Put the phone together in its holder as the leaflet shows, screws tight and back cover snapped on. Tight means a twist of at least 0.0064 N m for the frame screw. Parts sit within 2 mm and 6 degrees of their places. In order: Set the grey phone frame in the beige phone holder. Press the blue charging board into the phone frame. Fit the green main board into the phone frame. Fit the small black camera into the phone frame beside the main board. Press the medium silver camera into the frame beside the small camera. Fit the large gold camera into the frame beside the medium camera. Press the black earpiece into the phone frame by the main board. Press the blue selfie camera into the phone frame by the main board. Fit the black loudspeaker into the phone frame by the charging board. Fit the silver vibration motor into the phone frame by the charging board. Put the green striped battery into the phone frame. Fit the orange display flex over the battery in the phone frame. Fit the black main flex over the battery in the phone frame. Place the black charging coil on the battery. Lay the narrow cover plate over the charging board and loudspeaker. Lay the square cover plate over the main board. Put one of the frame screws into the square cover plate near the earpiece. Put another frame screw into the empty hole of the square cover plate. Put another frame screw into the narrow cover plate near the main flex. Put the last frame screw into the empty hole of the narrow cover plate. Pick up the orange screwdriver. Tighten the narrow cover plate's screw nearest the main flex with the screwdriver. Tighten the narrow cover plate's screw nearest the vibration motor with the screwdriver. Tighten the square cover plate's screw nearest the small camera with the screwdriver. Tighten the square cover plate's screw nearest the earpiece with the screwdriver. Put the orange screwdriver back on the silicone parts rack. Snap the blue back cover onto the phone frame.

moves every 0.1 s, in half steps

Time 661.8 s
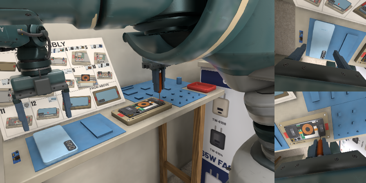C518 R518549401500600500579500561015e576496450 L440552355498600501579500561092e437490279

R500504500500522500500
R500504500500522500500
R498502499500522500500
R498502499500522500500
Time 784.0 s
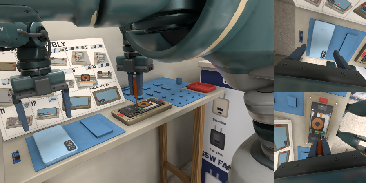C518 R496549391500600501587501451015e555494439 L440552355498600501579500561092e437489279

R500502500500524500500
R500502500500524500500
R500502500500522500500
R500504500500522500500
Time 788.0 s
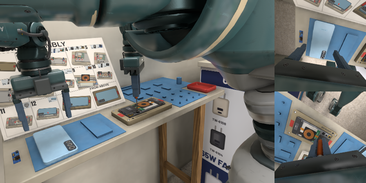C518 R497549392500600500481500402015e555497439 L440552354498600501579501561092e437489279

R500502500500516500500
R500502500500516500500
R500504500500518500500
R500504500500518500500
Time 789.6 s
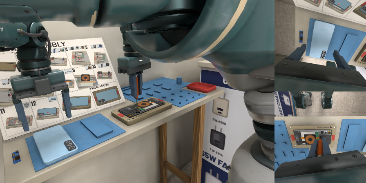C518 R497549392500600500435500424015e555498439 L440552355498600501579500561092e437489279

R500502500500518500500
R500504500500518500500
R500502500500516500500
R502502501500516500500
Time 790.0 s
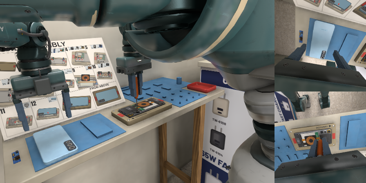C518 R497549392501600500426500433015e555498439 L440552355498600501579501561092e437489279

R502502501500518500500
R500502500501518498500
R500504500501518498500
R500502500500518500500
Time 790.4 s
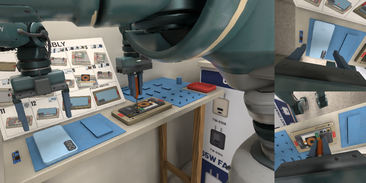C518 R498549392500600500418500443015e555499439 L440552354498600501579500561092e437489279

R500502500500518500500
R500504500500518500500
R502502501500518500500
R502502501498518499500
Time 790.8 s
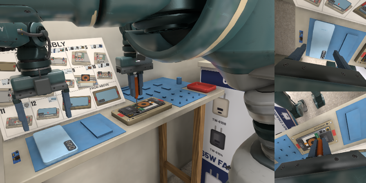C518 R498549392500600500411500454015e555499439 L440552354498600501579500561092e437489279

R502502501498516499500
R500504500501516498500
R500502500501518498500
R500502500501518498500
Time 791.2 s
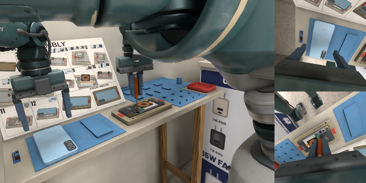C518 R498549392500600500406500466015e555499439 L440552354498600501579500561092e437489279

R500504500500518500500
R500504500500518500500
R500502500500518500500
R502502501498516499500
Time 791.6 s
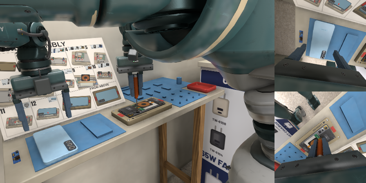C518 R498549392500600500403500477015e555500438 L440552354498600501579501561092e437489279

R502502501498516499500
R500502500501518498500
R500502500501518498500
R500502500500518500500
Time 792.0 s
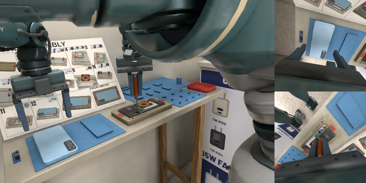C518 R498549392500600500401500490015e555500438 L440552355498600501579500561092e437489279

R500502500500518500500
R500504500500518500500
R500502500500516500500
R500502500500514500500
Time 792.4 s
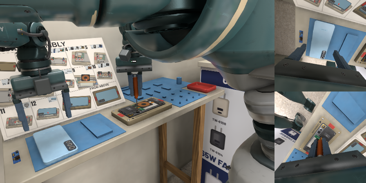C518 R498549392500600499400500504015e555501438 L440552354498600501579500561092e437489279

R499502502498510499500
R500502500500506497500
R500502500501506498500
R500502500500506500500
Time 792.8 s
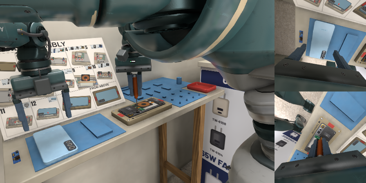C518 R498549392500600499400501510015e555501438 L440552355498600501579500561092e437489279

R500504500500506500500
R500502500500506500500
R500502500500506500500
R500502500500506500500
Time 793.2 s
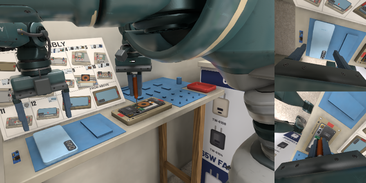C518 R498549392500600499401500515015e555501438 L440552354498600501579500561092e437489279

R500502500500506500500
R500504500500504500500
R500502500500504500500
R500502500500508500500
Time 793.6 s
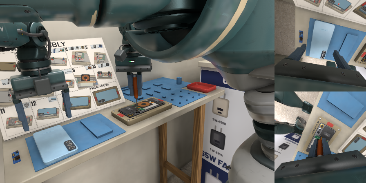C518 R498549392500600499402500519015e555501438 L440552355498600501579500561092e437489279

R500502500500514500500
R500502500500516500500
R500504500500516500500
R500502500500518500500
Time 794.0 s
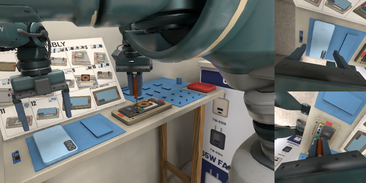C518 R498549392500600499404500529015e555502438 L440552355498600501579500561092e437489279

R500500500500496500500
hold
hold
hold
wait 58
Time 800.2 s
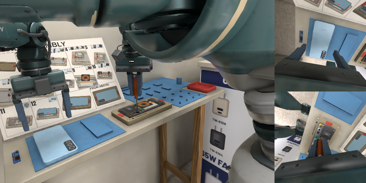C518 R498549392500600499404500528015e555501438 L440552355498600501579500561092e437489279

R500500500500494500500
R500500500500488500500
R500500500500490500500
hold
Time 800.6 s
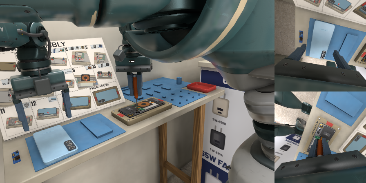C518 R498549392500600499402500522015e555501438 L440552355498600501579500561092e437489279

hold
R500498500500498500500
R500494500500494500500
R500492500500488500500
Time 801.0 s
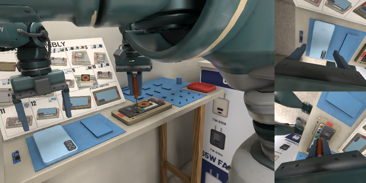C518 R498549392500600499402500520015e555501438 L440552355498600501579500561092e437489279

R492490501500476500500
R480492500500466500500
R465496504500462500500
R455500507500462500500
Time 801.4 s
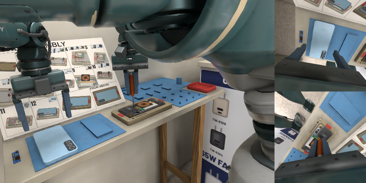C518 R494547392500600499400500498015e553499437 L440552355498600501579501561092e437489279

R451500509500462500500
R451500509500460500500
R464502505500460503500
R473504502500456503500
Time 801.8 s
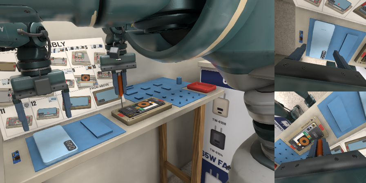C518 R484547394501600499405500469015e547497432 L440552355498600501579501561092e437489279

R487502500502432501500
R496500499500404500500
R500500500500392500500
R502500501500390500500
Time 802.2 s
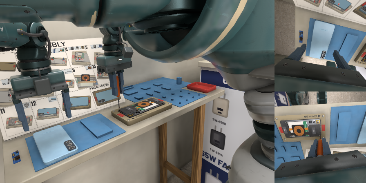C518 R481548394501600500441500419015e546496431 L440552355498600501579501561092e437489279

R502500501500390500500
R502500501500388500500
R500500500500388500500
R500500500500386500500
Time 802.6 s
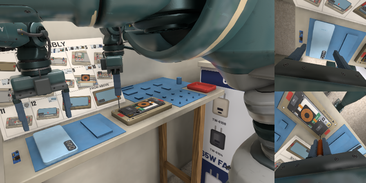C518 R481548394501600500518500402015e546494432 L440552355498600501579500561092e437489279

R500500500500386500500
R500500500500388500500
R500498500500388500500
R500498500500388500500
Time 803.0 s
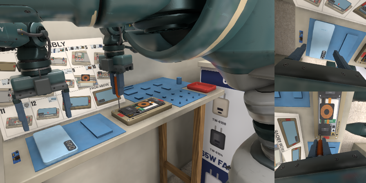C518 R481548392500600501584500446015e546493432 L440552355498600501579500561092e437489279

R502498501500388500500
R502500501500388500500
R501500498500388500500
R500500497501388498500
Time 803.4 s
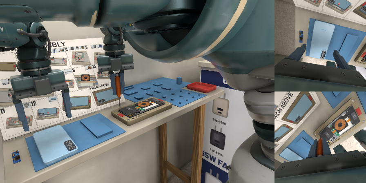C518 R482548392499600501597500525015e547491432 L440552355498600501579500561092e437489279

R500500497501386498500
R500500500500386500500
R500498500500388500500
R500498503500388500500
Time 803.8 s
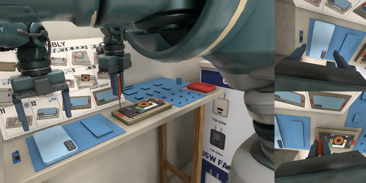C518 R483548392499600501547500588015e546490432 L440552355498600501579501561092e437489279

R500500500500388500500
R499502502500394500500
R499502502500420500500
R496502502500448500500
